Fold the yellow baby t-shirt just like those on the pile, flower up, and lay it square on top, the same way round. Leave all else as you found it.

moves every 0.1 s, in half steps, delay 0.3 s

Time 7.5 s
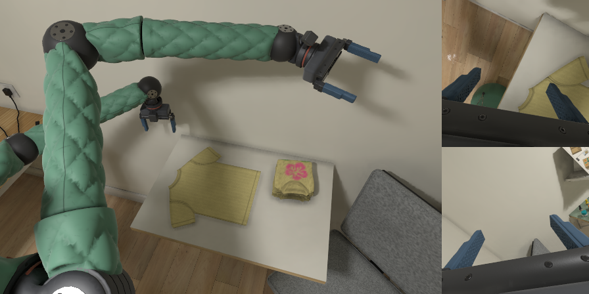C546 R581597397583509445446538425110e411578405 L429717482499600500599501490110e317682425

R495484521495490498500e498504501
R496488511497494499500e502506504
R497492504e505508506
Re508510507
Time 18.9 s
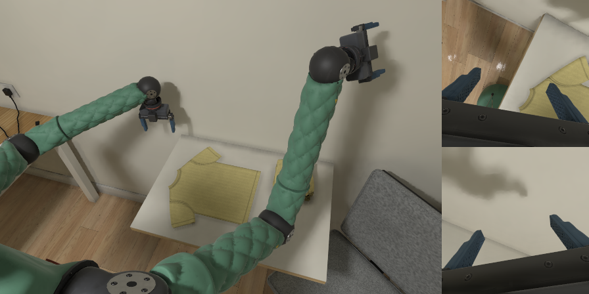C546 R603602435577516561477417551110e535709361 L428717482499600501599501490110e316684427

R435496535e468504525 L429498506500494500500 B502483487
R433496536500496500500 L425500506500496500500 B502482487
R435496536500494500500 L425498506500496500500 B502482488
R437496536500494500500 L429496506500494500500 B502483488
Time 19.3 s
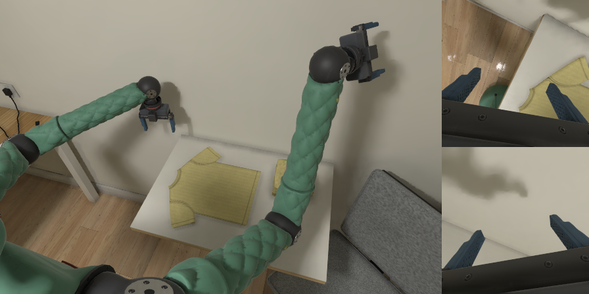C546 R603602435578516561477417551110e540709360 L428717483499600501599501490110e316684426

R435496535500494500500 L429496506500494500500 B502483487
R435494535e470502521 L429498506500496500500e454492487 B502484487
R436496534500496500500 L431498505500496500500 B502484488
R440496532500494500500 L432496507500494500500 B502484489
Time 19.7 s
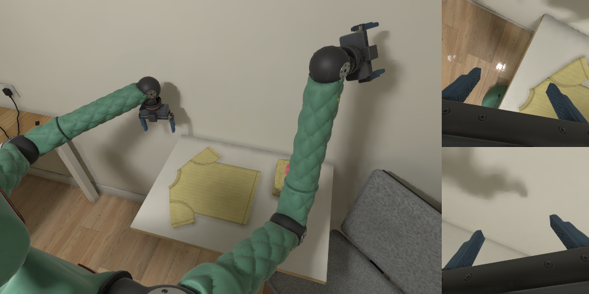C546 R603602435577517561477417551110e544710359 L428717483499600501599501490110e317684425

R446498531500494500500 L436498505 B502485489
R446498531500496500500 L437496504498496501500 B502485489
R448498530500496500500e475502517 L439496503498496501500 B502485489
R451498527500496500500 L446496504500496500500 B502486490
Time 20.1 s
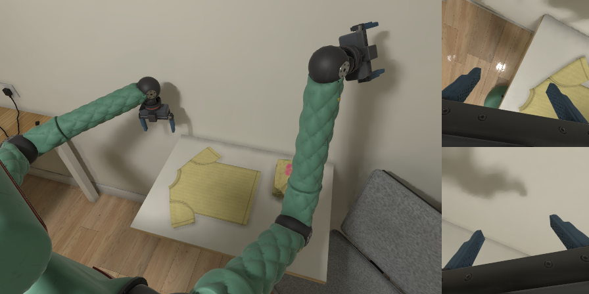C546 R602602435577516561477417551110e548709358 L428717483500600501599500489110e317682423

R456496524500496500500 L448496503500496500500 B501487491
R456496524502496499500 L450498503500496500500 B501488491
R459496520502496499500 L456496502 B501489492
R463496520 L457496503500496500500 B502490492
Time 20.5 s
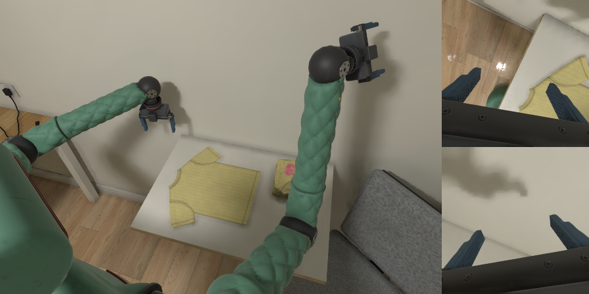C546 R603602435577517561477418552110e551709357 L428717483499600500599501489110e318681421

R467498519500498500500e485498510 L463496503 B502491493
R472500516 L468498503500498500500 B501492494
R477498512500496500500 L471498501500498500500 B501492495
R478496509 L473496500 B501493495
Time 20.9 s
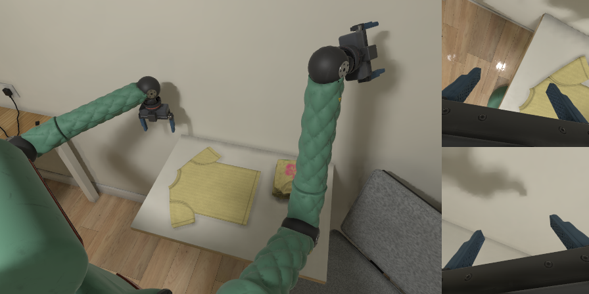C546 R602602435578516561477417551110e553709356 L428717483500600500599500489110e319680420

R484496508 L478494500 B500495496
R487498506 L484496499500498500500 B500496497
R490496503 L488496499 B500497498
R496498500
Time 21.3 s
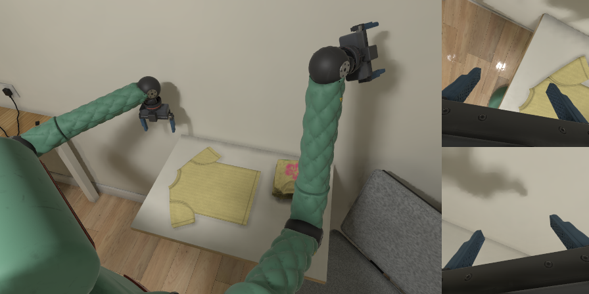C546 R603602435578516561477417551110e555709355 L428717483500600500599500489110e319679419

R499498498 L499496498 B500499499
hold
R503498496501498502500
hold
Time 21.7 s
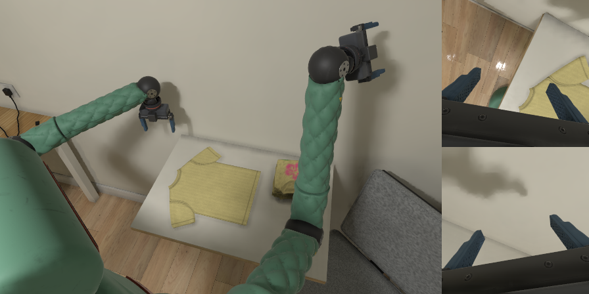C546 R602602435578516561477417551110e555709355 L428717483500600500599500489110e320678418

R500496496500500500500
hold
hold
hold
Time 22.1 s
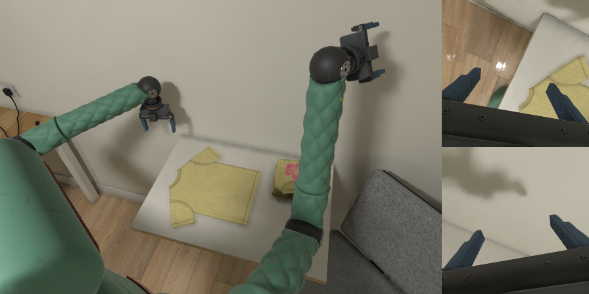C546 R603602435577516561477417551110e555709355 L428717483500600500599500489110e320678418

Re515498490
Re549492473
Re573484459
Re578478455
Re576474456
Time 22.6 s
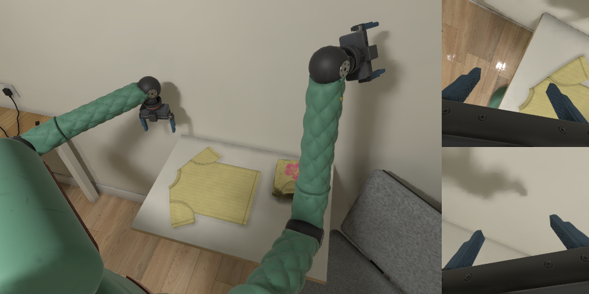C546 R602602435578516561477417551110e560708352 L428717483500600500599500489110e320678419

Re574470456
Re572466456
Re567462455
Re564460457
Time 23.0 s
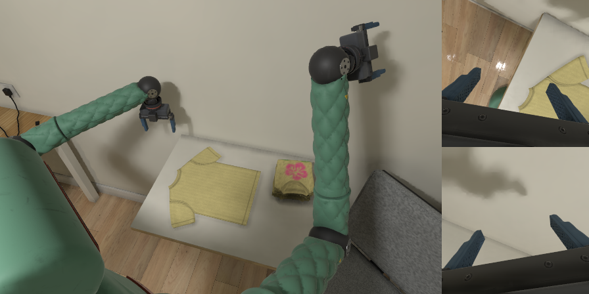C546 R603602435578516561477417551110e577702343 L428717482500600500599500489110e320679418

Re562456458
Re558452460
Re554450460
Re548450463
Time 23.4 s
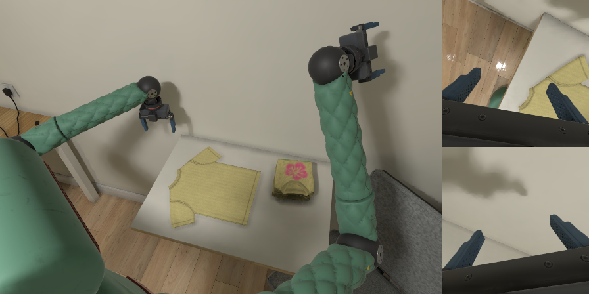C546 R602602435578516561477417551110e592693333 L428717483500600500599500489110e319678418

Re547448463
Re543446465
Re539444467
Re536442469
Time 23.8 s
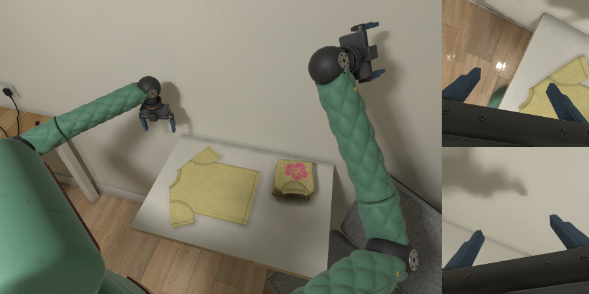C546 R603602435578516561477417551110e604681324 L428717483500600500599500489110e319678418

Re532444471
Re529442472
Re524444477
R498496496e522442478
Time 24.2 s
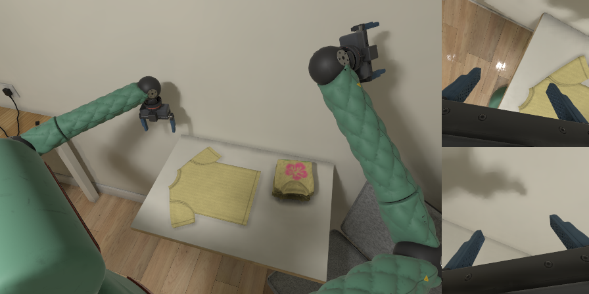C546 R603602435578516561477417551110e613668315 L428717483500600500599500489110e319678418

Re522444476
Re517442480
Re516444479
Re511446486
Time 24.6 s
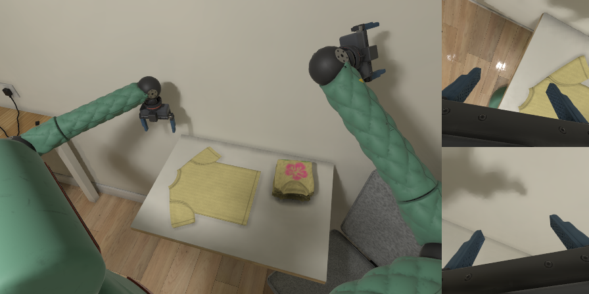C546 R603602435578516561477417551110e619655309 L428717483500600500599500489110e320678418

Re509446487
Re507446488
Re505448488 Le514504506
Re504448489 Le514504506
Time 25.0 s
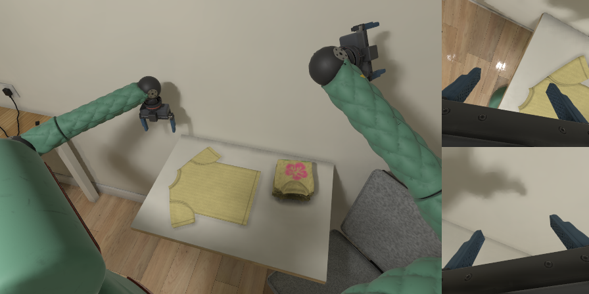C546 R603602435578516561477417551110e623642303 L428717482500600500599500489110e320678418

Re502448490 Le514504506
Re499462498
R501498497
hold
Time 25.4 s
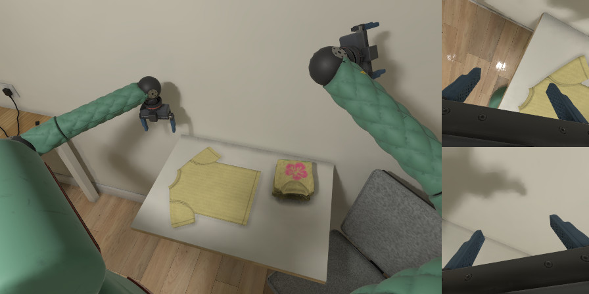C546 R603602435578516561477417551110e624629299 L428717483500600500599500489110e320678418

hold
hold
hold
R495506498485496496495 L503498496500508500495
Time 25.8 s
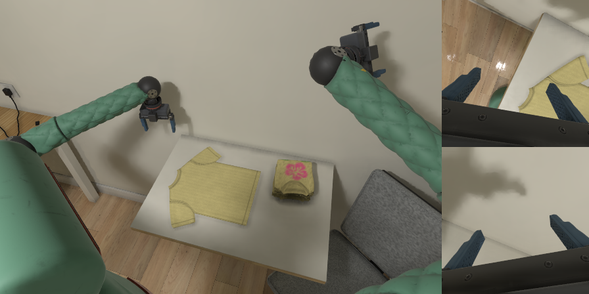C546 R603602435578516561477417551110e624627298 L428717483500600500599500489110e320678419

R488516499470494493489 L505500497500516500490
R487524500464494491500e494486519 L508502498500520500500
R485528501462492492495e495484516 L508502498500520500495
R482530500462490492500 L511502499500520500500
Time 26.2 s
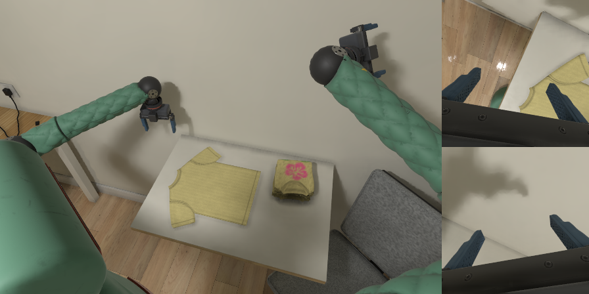C546 R602604435577521561473424559099e624626298 L429717482500600500599500483100e320678419

R479532499465490493495 L513502498502518499494
R476538501465488493500 L514504497502518499500
R475542503463488494495 L514506497500520500495
R474546502465486493500 L514506497500520500500
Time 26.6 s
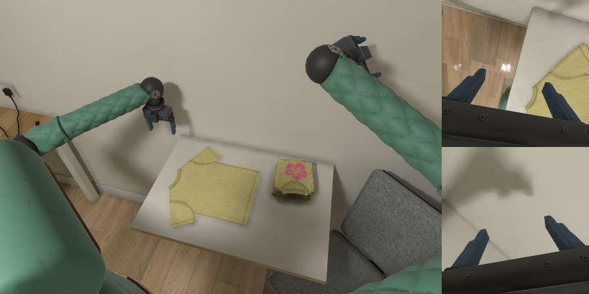C546 R598611435574532559464445575089e624623300 L431718483500600500595500469089e322678420

R472548503465486493494e492496524 L517504498500520500495
R470552503465484493500e492496524 L519504497500520500500
R469550504466484495495e490502529 L518506496500518500495
R466556503466484495500e492510529 L518508496500518500500
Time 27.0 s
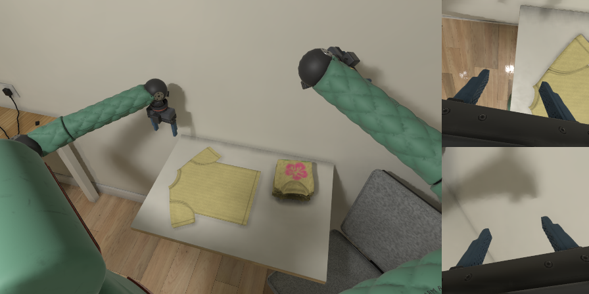C546 R593622437571543556454469583078e623623302 L435720482500600500589500455079e324679421

R466558503466482495495e490506529 L519508497500520500495
R469560504467482496500 L519506497502520499500
R467562505467480496495 L521508496502520499495
R465564506469478495500 L521506498500518500500
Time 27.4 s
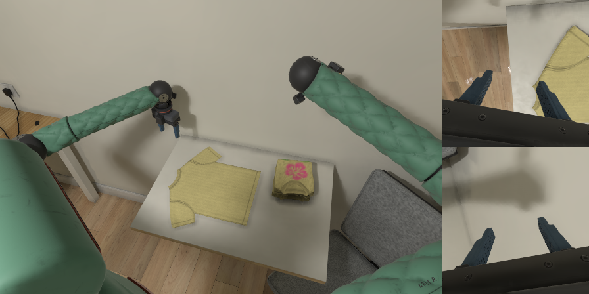C546 R586634438566553552442492581068e621622306 L439722482500600500582500443069e328680422

R467564505471480495494e490510529 L523506497500518500495
R467566505469478495500 L525508497500520500500
R467564505470478497495 L523510497500520500494
R464568504470476497500 L523510497500518500500
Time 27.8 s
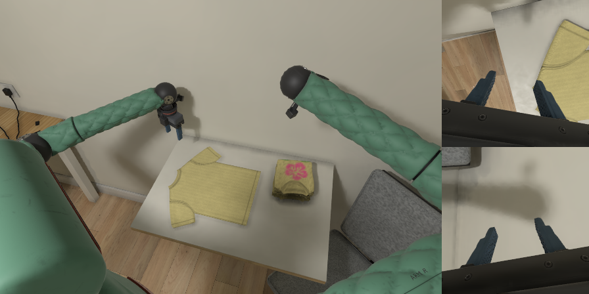C546 R579649440561563548431513571057e620624311 L444724482500600500573500432059e331681423

R462568505470476497495e485512537 L526510498502518499495
R464564504472476498500 L526510498502520499500
R464562504473474500494 L523508497500520500495
R462566503473472500500 L522508496500520500500
